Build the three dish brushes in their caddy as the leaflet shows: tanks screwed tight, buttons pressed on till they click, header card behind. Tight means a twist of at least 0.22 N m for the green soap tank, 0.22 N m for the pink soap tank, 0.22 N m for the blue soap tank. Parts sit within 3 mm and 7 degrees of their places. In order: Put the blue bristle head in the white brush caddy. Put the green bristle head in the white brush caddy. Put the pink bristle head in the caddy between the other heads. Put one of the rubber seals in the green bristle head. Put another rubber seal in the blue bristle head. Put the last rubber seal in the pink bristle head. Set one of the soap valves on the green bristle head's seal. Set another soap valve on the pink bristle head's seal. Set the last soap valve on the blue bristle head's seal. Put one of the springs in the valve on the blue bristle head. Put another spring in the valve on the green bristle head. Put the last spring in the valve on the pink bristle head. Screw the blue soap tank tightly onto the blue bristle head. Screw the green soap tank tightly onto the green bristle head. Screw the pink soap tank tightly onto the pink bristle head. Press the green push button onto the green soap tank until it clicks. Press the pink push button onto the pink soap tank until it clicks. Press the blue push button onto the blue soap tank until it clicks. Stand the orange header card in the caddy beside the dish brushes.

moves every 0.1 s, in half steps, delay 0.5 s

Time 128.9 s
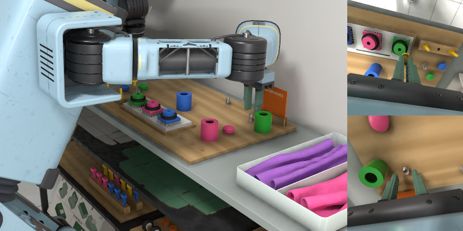C522 R560641602501600500444500583031e540580528 L474626628500600501444499583007e427563688

L499502502
L499506502
L499510502
L500512500
L500512500
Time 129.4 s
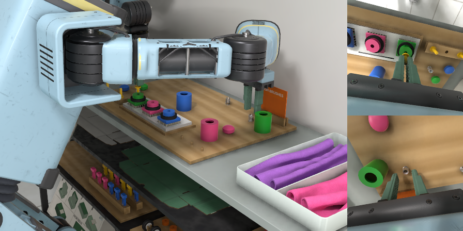C522 R560641602501600500444500583031e540580528 L475629627501600501444500583007e428565688

L500512500
L498510499
L498510499
L500510500
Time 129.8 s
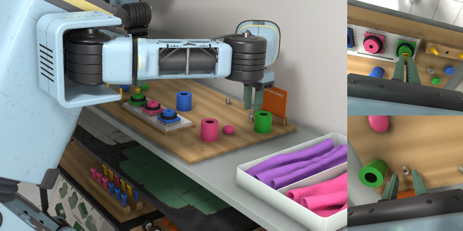C522 R560641602501600500444500583031e540580528 L475630627501600501444500583007e428566688

L500508500
hold
hold
hold
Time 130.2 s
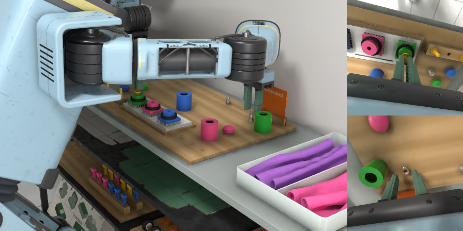C522 R560641602501600500444500583031e540580528 L474633627501600501444500583007e429567688

L500500500500500500515
hold
hold
hold
L500490500
